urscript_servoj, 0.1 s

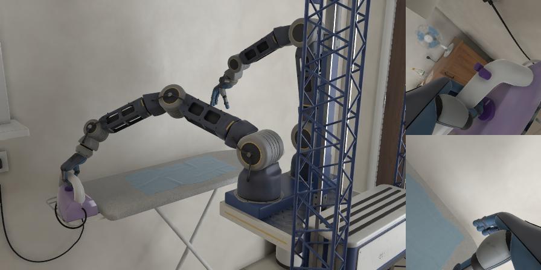R joints -1 1 6 116 -10 26 14, 652 -81 1196, 0 0 -100, 100 0 0, 81, tips 13 -10 103, 18 89 104, 3 90 105, -11 90 102. L joints 13 66 -39 62 3 39 62, 749 559 961, 0 0 -100, 0 -100 0, 0, tips 13 -39 100, 18 -45 103, 4 -38 102, -10 -41 97. Torso joints 600. Camera -620 1012 1498, 76 -60 -25, -62 -79 0
servoj([-0.0203, 0.0260, 0.0996, 2.0245, -0.1685, 0.4547, 0.2454]) # right
rq_move(0) # right
set_thumb([0.013, -0.010, 0.103]) # right
set_index([0.018, 0.089, 0.104]) # right
set_middle([0.003, 0.090, 0.105]) # right
set_ring([-0.011, 0.090, 0.102]) # right
servoj([0.2247, 1.1434, -0.6805, 1.0879, 0.0555, 0.6860, 1.0875]) # left
rq_move(255) # left
set_thumb([0.013, -0.039, 0.100]) # left
set_index([0.018, -0.045, 0.103]) # left
set_middle([0.004, -0.038, 0.102]) # left
set_ring([-0.010, -0.041, 0.097]) # left
set_torso([0.600])

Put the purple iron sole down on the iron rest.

servoj([0.2248, 1.1424, -0.6808, 1.0870, 0.0542, 0.6897, 1.0853]) # left
set_thumb([0.013, -0.036, 0.100]) # left
set_index([0.018, -0.048, 0.103]) # left
set_middle([0.004, -0.042, 0.102]) # left
set_ring([-0.010, -0.045, 0.097]) # left
